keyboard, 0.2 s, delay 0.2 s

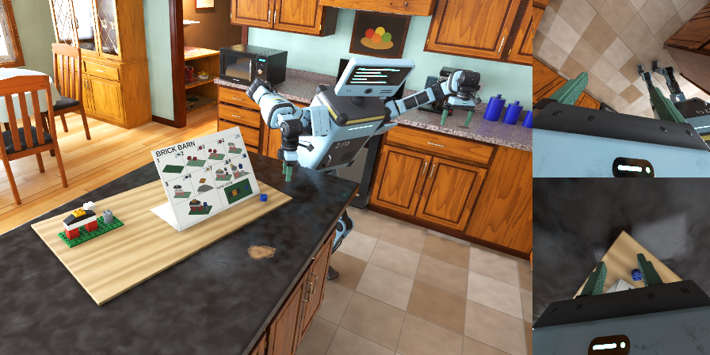R 138 714 1386, 1 100 0, 15 0 -99, 54. L 946 537 1700, 0 100 0, -100 0 -6, 110. Base. Camera 831, 3 47 88, 100 -7 0

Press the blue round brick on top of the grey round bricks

R> a34 f16 s15
